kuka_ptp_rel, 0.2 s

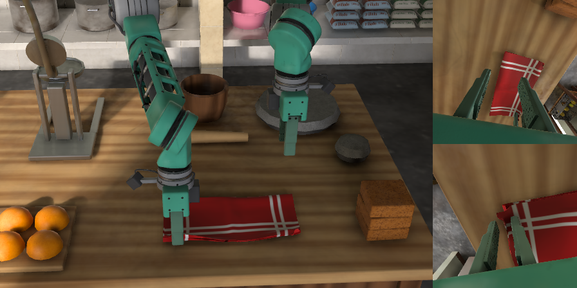R joints -14 69 -8 20 153 85 78, 695 -76 9, 15 0 -99, -99 -2 -15, 22. L joints -9 9 54 51 122 144 43, 555 153 132, 7 0 -100, 100 2 7, 49. Torso joints 386. Base. Camera 1540 -42 807, -83 4 -56, 5 100 0

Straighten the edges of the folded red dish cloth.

R: PTP_REL {A1 -0.03, A2 -2.12, A3 1.72, A4 1.20, A5 -0.39, A6 1.04, A7 -0.39}
R: GRIP(7.4)
